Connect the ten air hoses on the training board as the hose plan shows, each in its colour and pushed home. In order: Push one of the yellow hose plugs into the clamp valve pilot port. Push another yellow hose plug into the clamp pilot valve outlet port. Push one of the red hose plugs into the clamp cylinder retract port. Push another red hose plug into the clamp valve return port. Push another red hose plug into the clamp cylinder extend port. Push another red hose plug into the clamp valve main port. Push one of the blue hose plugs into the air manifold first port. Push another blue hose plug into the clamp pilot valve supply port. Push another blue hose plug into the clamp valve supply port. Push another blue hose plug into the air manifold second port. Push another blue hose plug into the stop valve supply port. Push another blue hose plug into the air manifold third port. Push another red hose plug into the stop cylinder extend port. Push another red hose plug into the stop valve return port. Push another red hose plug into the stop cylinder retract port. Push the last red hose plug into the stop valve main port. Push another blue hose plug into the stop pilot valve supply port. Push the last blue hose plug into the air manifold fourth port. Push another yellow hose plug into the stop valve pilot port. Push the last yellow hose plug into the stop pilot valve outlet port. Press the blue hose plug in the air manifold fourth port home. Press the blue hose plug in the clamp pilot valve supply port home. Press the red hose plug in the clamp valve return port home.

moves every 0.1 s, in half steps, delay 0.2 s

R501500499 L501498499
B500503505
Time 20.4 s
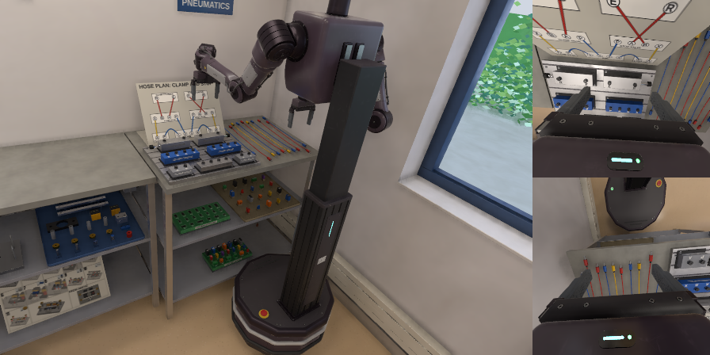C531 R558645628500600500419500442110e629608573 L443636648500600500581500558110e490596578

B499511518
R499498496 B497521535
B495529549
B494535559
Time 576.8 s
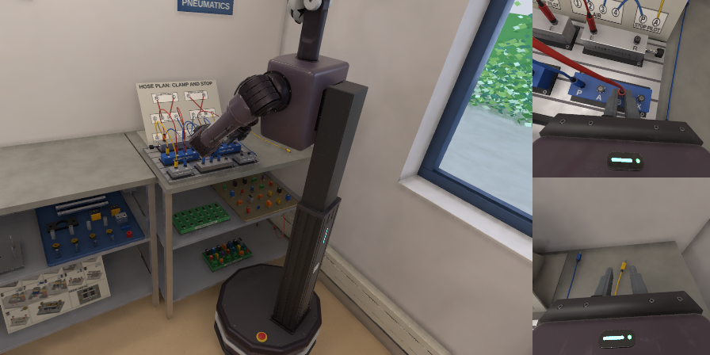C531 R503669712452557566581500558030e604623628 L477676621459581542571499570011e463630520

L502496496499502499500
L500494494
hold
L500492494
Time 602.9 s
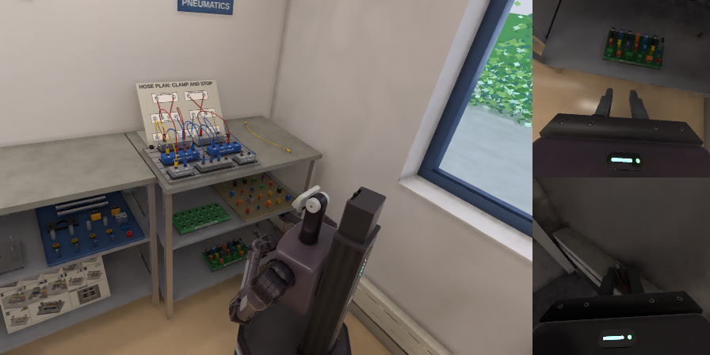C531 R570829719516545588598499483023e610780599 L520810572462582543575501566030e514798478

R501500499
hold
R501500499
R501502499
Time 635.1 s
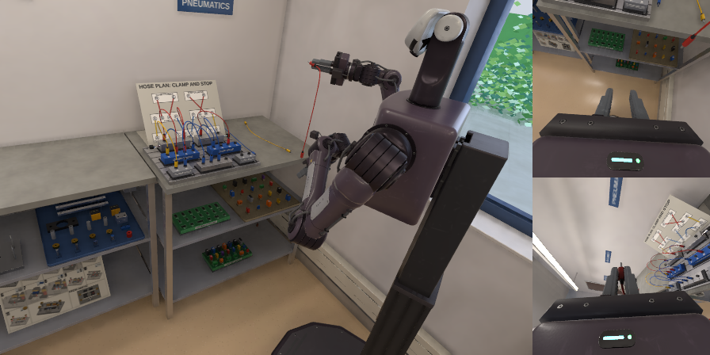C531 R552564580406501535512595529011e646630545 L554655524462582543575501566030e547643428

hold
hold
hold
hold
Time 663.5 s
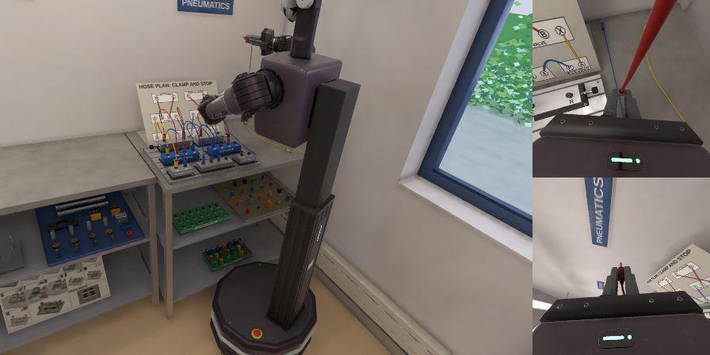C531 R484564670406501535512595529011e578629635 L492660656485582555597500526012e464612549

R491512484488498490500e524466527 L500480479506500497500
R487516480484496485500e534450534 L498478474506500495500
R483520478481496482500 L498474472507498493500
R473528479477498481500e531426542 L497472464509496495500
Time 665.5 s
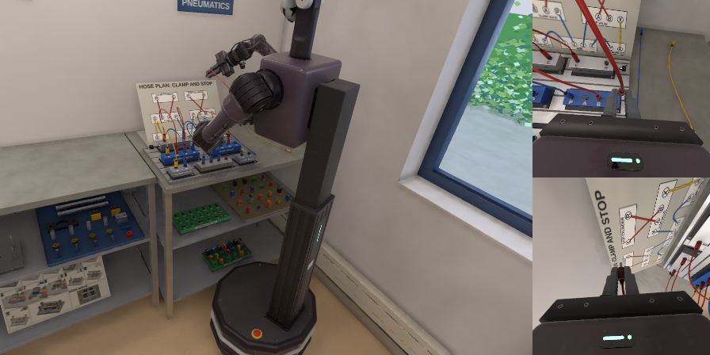C531 R440612666425565513544563436011e559603656 L490654626459571557580498559012e464631530

R515572475471518492500 L490512471494494500500
R524572470471516492500 L491510470494496497500
R531568466472516490500 L491508470494500497500
R538564465471518489500 L489508470494500497500
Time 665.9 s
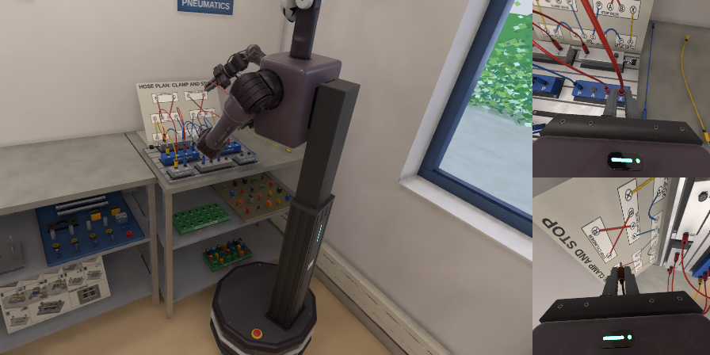C531 R441628663430571508536544418011e558609653 L488657621456574551577502564012e468636526

R544564462471518489500 L487506471495502494500
R548564461472516487500 L488504473493504493500
R551562461474516486500 L488502473495504494500
R547552468475516488500 L491502476496504493500
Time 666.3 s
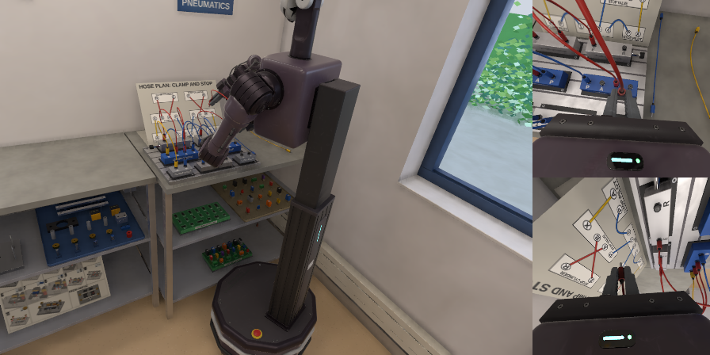C531 R449643656436577500527522406011e564614650 L486659615459578548578502563012e471640519

R538542476479514489500 L495500480496504493500
R528538483489508494500 L496498484
R521540484496502498500 L496498490
R512536489 L497500494500500500500
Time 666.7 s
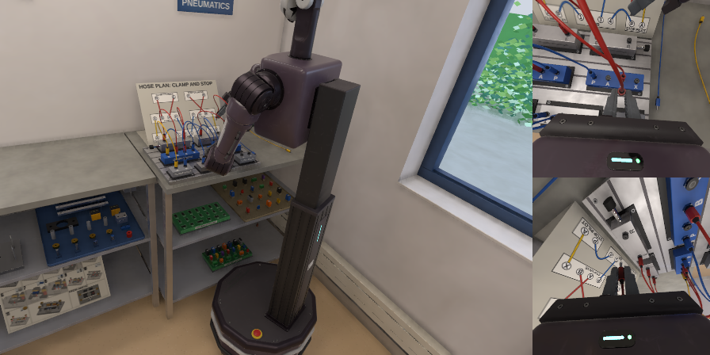C531 R458656650443582492516502401011e571617648 L484660610465582546580500560012e478644513

R506526495
R502514496
R500504497
hold
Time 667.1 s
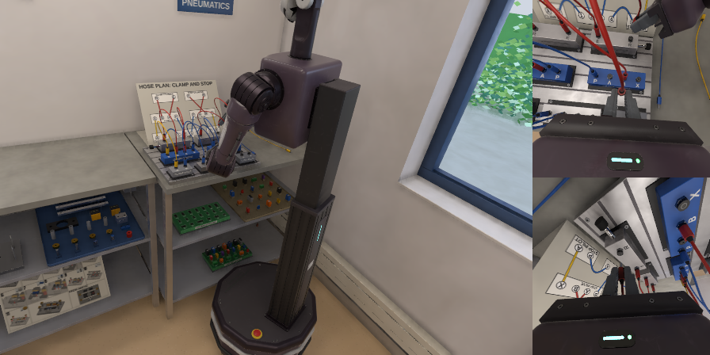C531 R461664648443582491515500401011e574619646 L483660609466582546580500560012e478645512

hold
hold
R500502497502500496500
R497508497502500490500
R494510497502500487500
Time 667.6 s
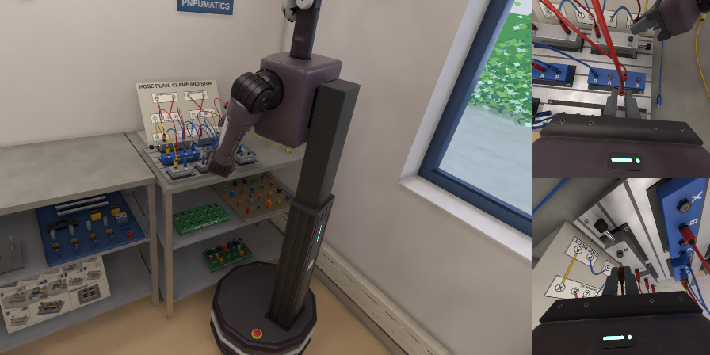C531 R461664648443582491515500401011e575619646 L483660609466582546580500560012e478645512

R494510497503500489500
R497508497502500490500
R500508497
R503506497
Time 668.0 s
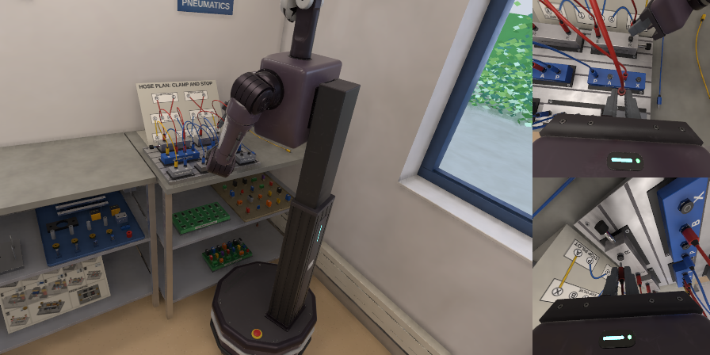C531 R460667648450586492516500401011e569620646 L483660609466582546580500560012e478645512

R503508497
R500506497
R499506499
R499504499
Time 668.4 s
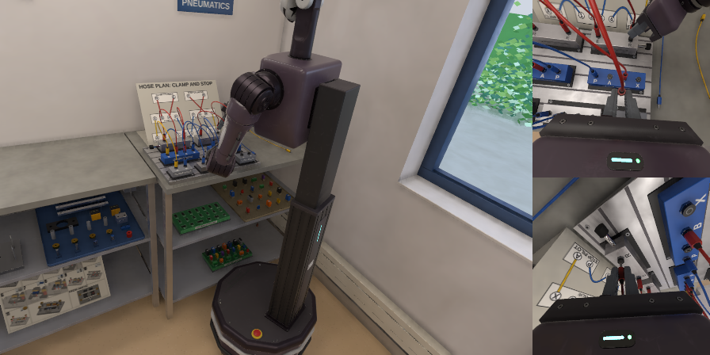C531 R460669648452587492515500401011e567620646 L483660609466582546580500560012e478645512

R500498497
R499498499
hold
hold
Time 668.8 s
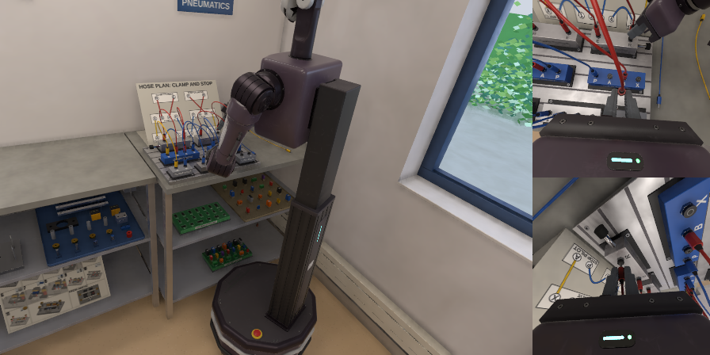C531 R460669648452587492515500401011e567620646 L483660609466582546580500560012e478645512

hold
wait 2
R499500499
R499502499
R499504499
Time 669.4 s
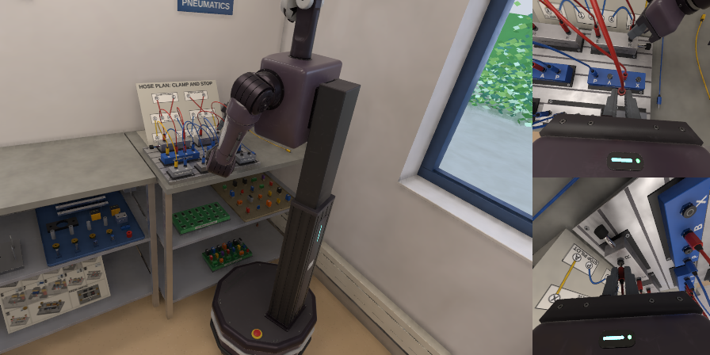C531 R460670648452588492516499401011e567620646 L483660609466582546580500560012e478645512

R497504500
hold
R497502500
R499504499
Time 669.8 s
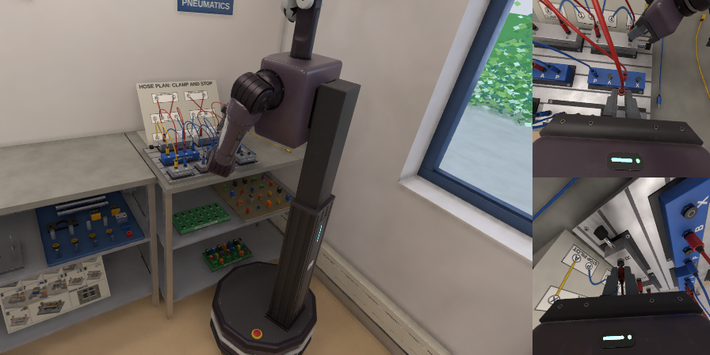C531 R460670648452588492516499401011e567620646 L483660609465582546580500560012e478645512

hold
R499502499
R499502499
R500504497
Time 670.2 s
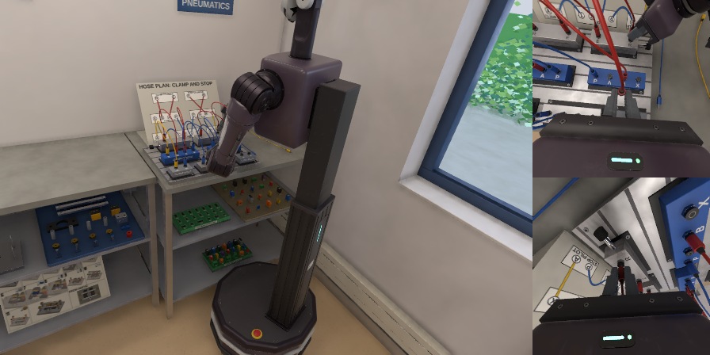C531 R460671648452588492516499401011e567620646 L483660609465582546580500560012e478645512

hold
R500506497
R500510497
R500512497
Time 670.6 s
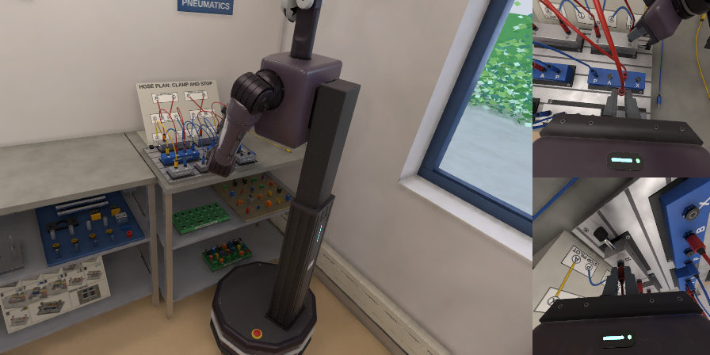C531 R460671648452587492515500401011e568621646 L483660609466582546580500560012e478645512

R501512499
R501512499500500500500
R501514499
R501514499503500500500
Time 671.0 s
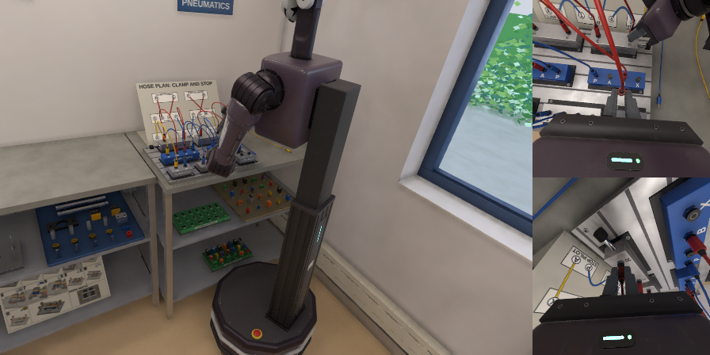C531 R460671648451587492515500401011e568621646 L483660609465582546580500560012e478645512

R502514496
R500512497500500500500
R500512497499500501500
R502512496
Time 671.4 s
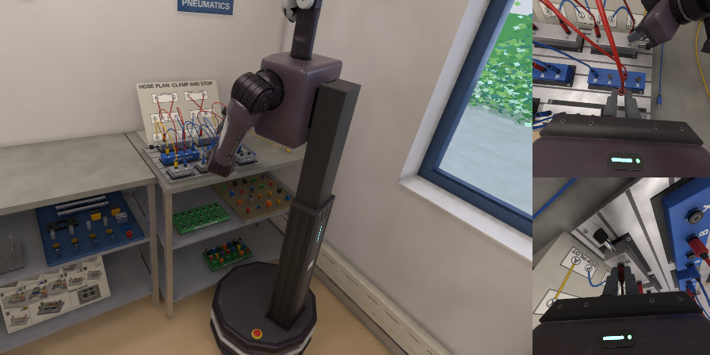C531 R460672648450586493516501401011e569621645 L483660609465582546580500560012e478645512

R502512496501500501500
R502514496
R502516496
R500498497500500500500
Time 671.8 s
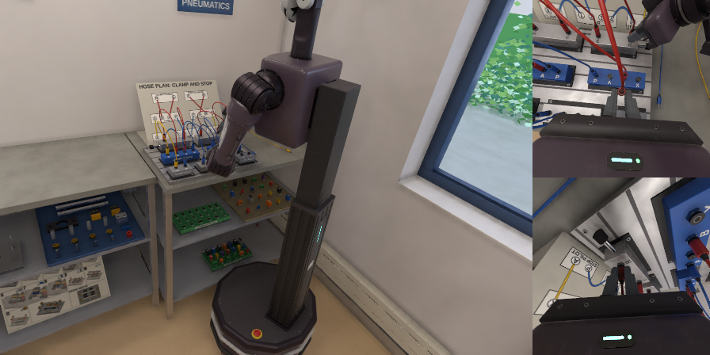C531 R460673648448585493515501401011e571621645 L483660609466582546580500560012e478645512

hold
hold
hold
hold
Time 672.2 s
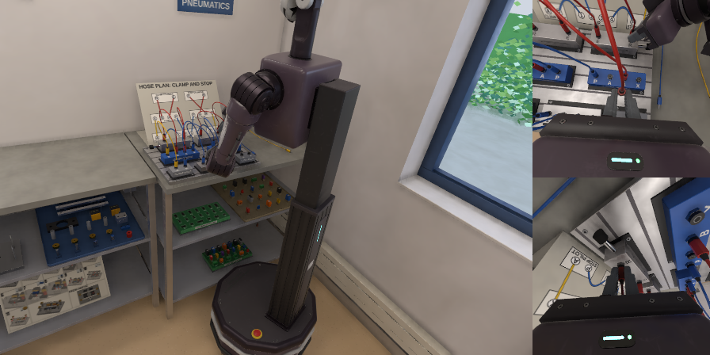C531 R460673648448585492516500401011e571621645 L483660609466582546580500560012e478645512

hold
R499496499
hold
R499494499
R499492499
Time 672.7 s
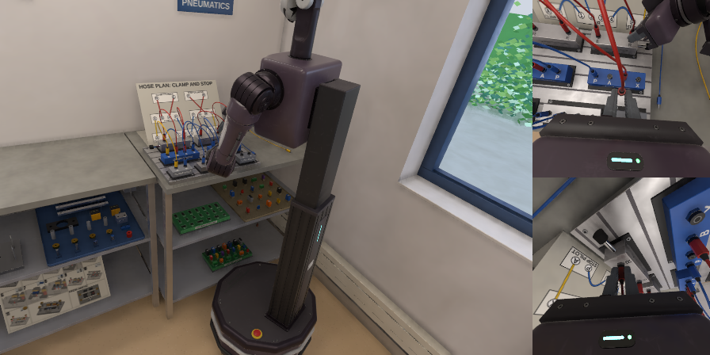C531 R460673648448585492516500401011e571621645 L483660609466582546580500560012e478645512

hold
R500498497
hold
hold
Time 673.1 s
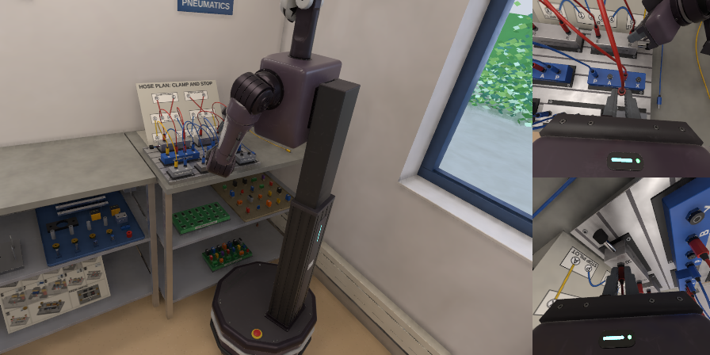C531 R460673648449586492516500401011e571621645 L483660609466582546580500560012e478645512

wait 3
R499498499500500500515
R499498499500500500511
hold
hold
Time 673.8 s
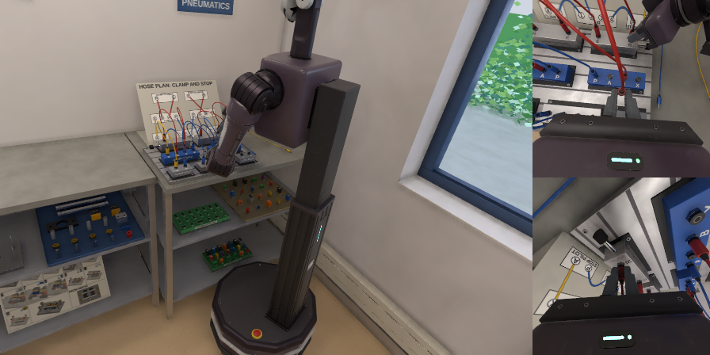C531 R460673648449585492516500401011e571621645 L483660609466582546580500560012e478645512

hold
hold
R503494497
R510482496
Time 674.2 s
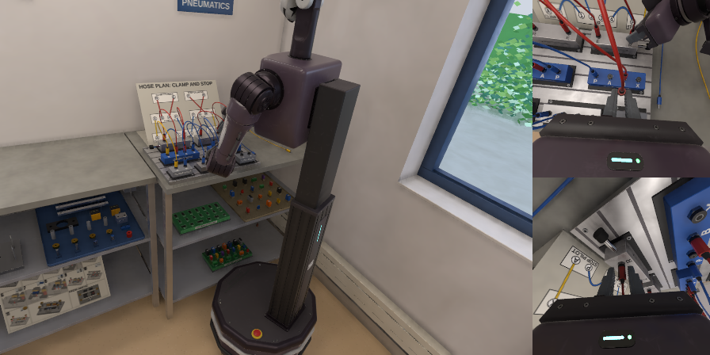C531 R460672648448585492515500401022e571621645 L483660609466582546580500560012e478645512

R517466498
R524452500
R527442505501498501500
R523446517504490502500
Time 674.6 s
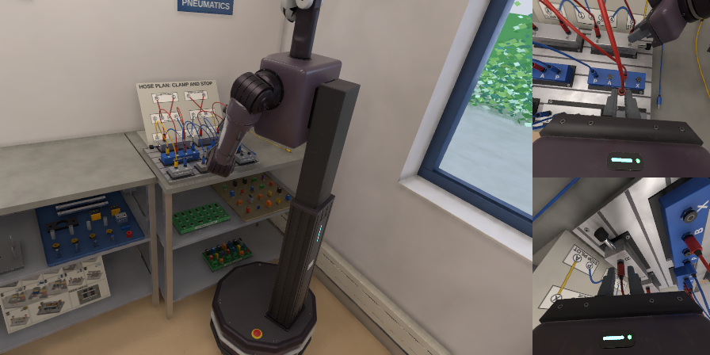C531 R462669648448585492515501401022e572620646 L483660609466582546580500560012e478645512

R519458526506480503500e512462522
R511476530508472506500e512460522
R506488530512466508500
R502494528512466508500
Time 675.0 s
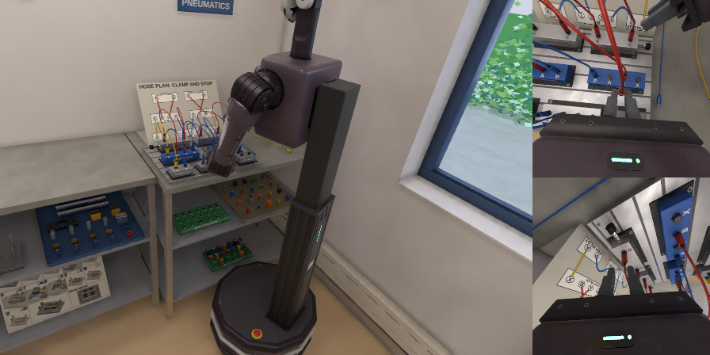C531 R467658652448585491523503403022e576613650 L483660609466582546580500560012e478645512

R501496531512466510500
R504498531512466510500
R506496533514468512503
R507496534514468512500 L496500498
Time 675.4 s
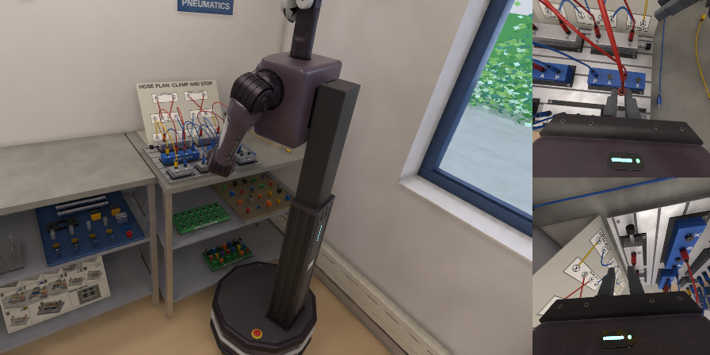C531 R467656659445582484546514413022e578608652 L483660609466582546580500560012e478645512

R507498534515468513500 L492502500
R506496533514468515500 L487502501500502500500
R504494531515470516500 L484504501
R506496533515470516500 L480506499500502500500
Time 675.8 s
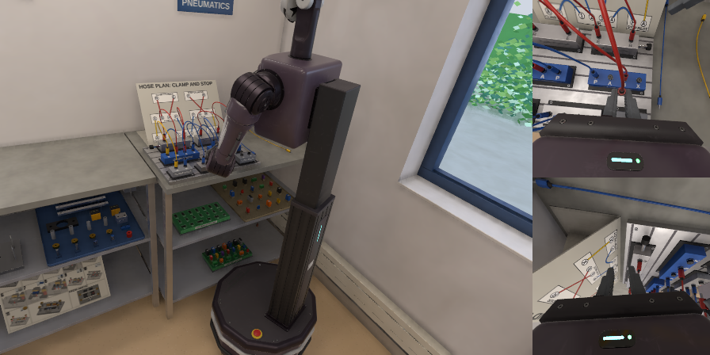C531 R469656666443579479565528429025e578606653 L482660609465582546580500560012e478645512

R507496531515470516500 L479508498
R507496531515472519500 L480508499
R510496532516474521500 L482508501501502499500
R510496529516474521500 L483508502
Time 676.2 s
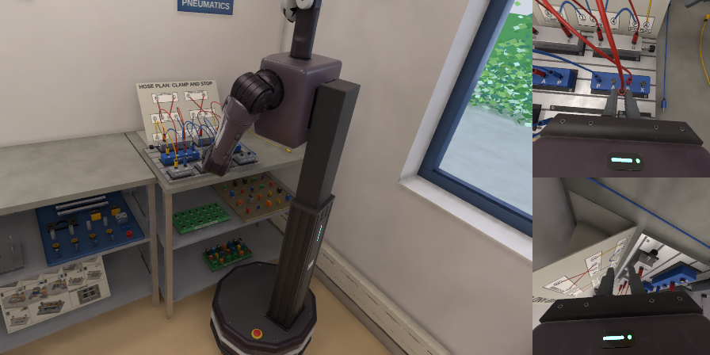C531 R470655674439574473575543449025e577604654 L478662610466582546581500559012e474644511

R509496527516474521500 L483506502500502500500
R510496526516474523500 L483506502500502500500
R512498527516476523500 L486508505
R512500527517478525500 L487510507
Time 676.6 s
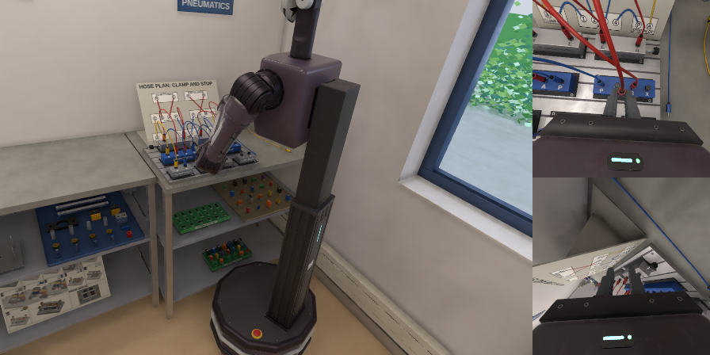C531 R473655681434568468575560471025e576603655 L474664611467582547581499558012e469642510

R512500527517480528500 L488512505
R516500526517482528500 L490514507
R517498522519484526500 L490512507501502501500
R517500522520486528500 L490508504e470478509
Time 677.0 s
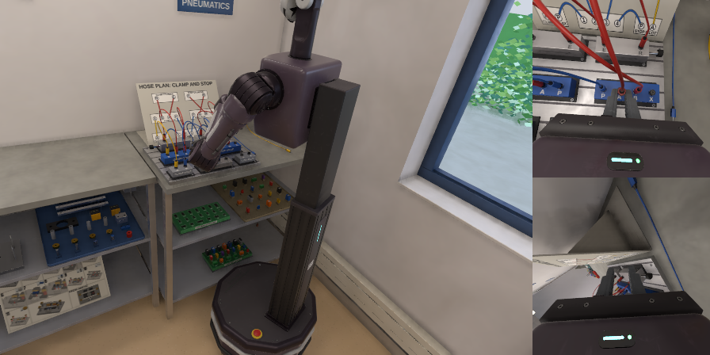C531 R476656688427559464565576492025e573601656 L471666613467582547582499558012e463639511

R517500525520488531500 L493506501
R517502525521490529500 L497502500
R517504525523494528500
R517504522523498528500
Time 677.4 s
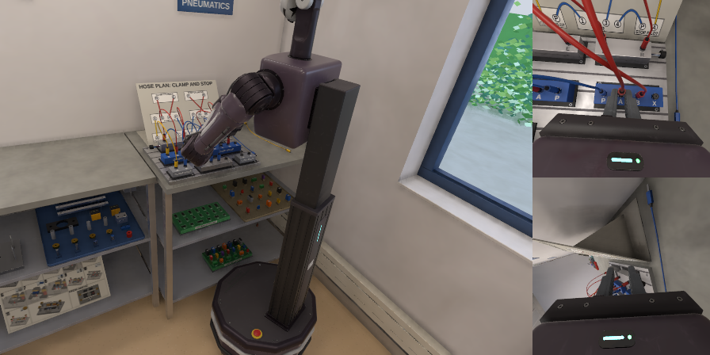C531 R480656694420547463547588510025e571601656 L468669614467582548582500557012e457635511

R518504519524500527500
R516506518527504524500
R513510518529510522500
R509510516532514517500
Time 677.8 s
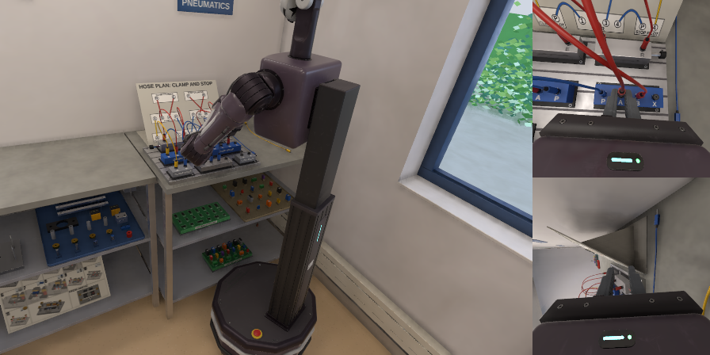C531 R484658700412536468527592528025e572602656 L468669614467582548582500557012e457635512

R504510516532516511500
R499510517532516506500
R497512514531518501500
R494514514533518497500
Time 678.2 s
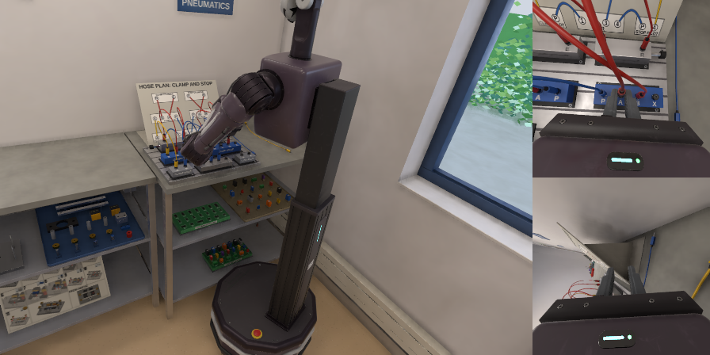C531 R485661704406530484519586547025e581609651 L469669614467582548582500557012e457635511

R491514514531518493500
R487510512532518490500
R485512511532518487500
R484512509529516484500e499516487
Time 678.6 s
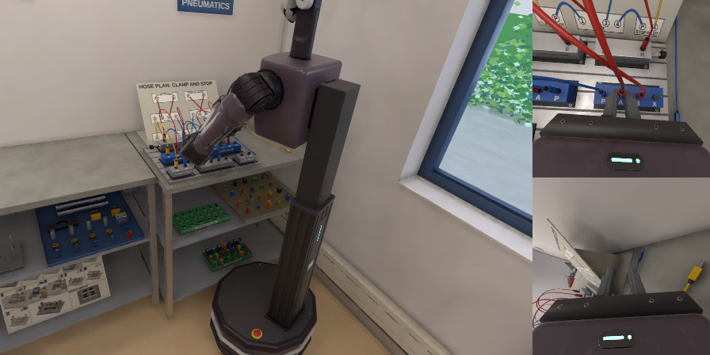C531 R484665708406533504528572564025e588614645 L468669614467582548582500557012e457635512

R481512509529514481500
R481514509528514480500
R480512510526514478500
R477510507527512476500
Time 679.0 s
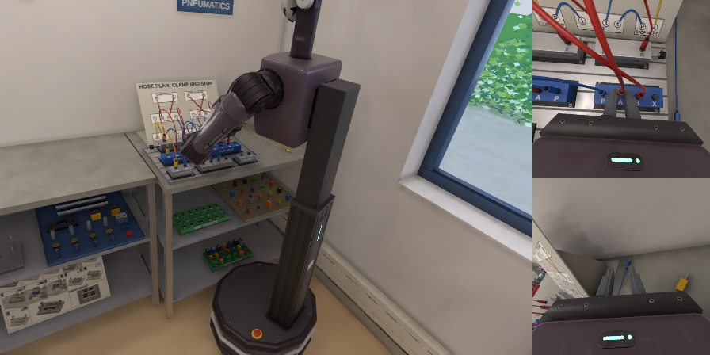C531 R480669711412541524544551574025e590616642 L469669614467582548582500557012e456634512

R476512506525510474500
R476514509524510473500
R476514509524510473500
R474514507521510473500
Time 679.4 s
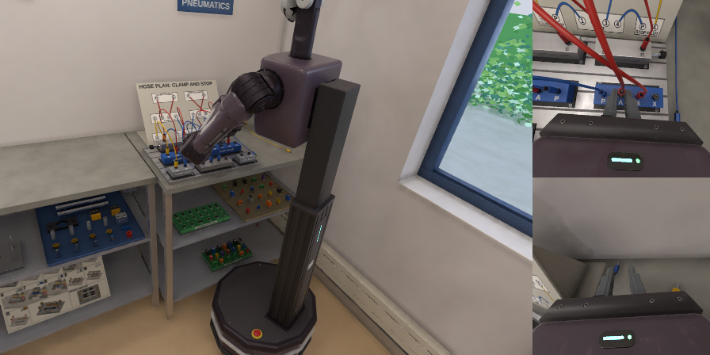C531 R474673714423550540558527577025e586618643 L468669614467582548582500557012e456634512

R470516503518508475500
R459520497511504485500
R452526492
R457526491
